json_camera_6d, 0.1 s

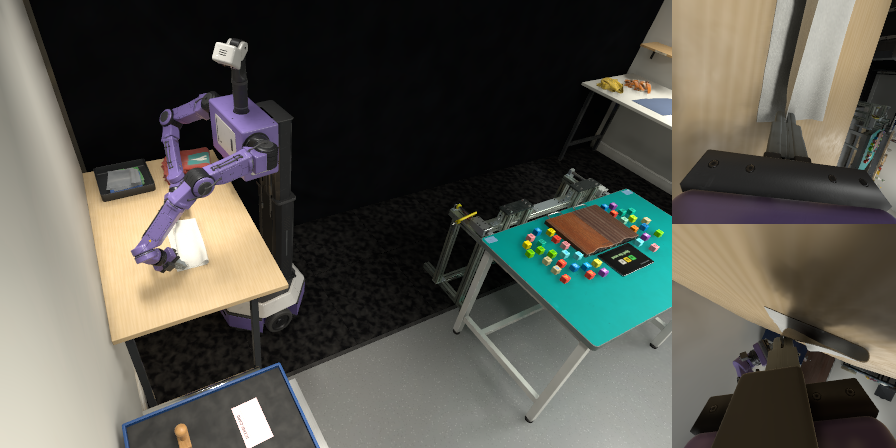R -735 -17 2044, 6 94 -34, 70 20 68, 2. L -637 171 1859, 38 30 87, 75 -66 -10, 2. Base. Camera 2219, 8 -75 -65
{"right": {"position": [-0.735, -0.017, 2.044], "rotation": [-0.706, 0.287, 0.647, 0.705, 0.202, 0.680], "gripper": 0.002}, "left": {"position": [-0.637, 0.171, 1.859], "rotation": [-0.544, -0.690, 0.477, 0.746, -0.658, -0.102], "gripper": 0.002}, "base": [0.000, 0.000, 0.000]}

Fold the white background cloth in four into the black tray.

{"right": {"position": [-0.738, -0.014, 2.045], "rotation": [-0.704, 0.277, 0.654, 0.708, 0.201, 0.677], "gripper": 0.000}, "left": {"position": [-0.640, 0.174, 1.860], "rotation": [-0.545, -0.690, 0.477, 0.743, -0.661, -0.108], "gripper": 0.000}, "base": [0.000, 0.000, 0.000]}
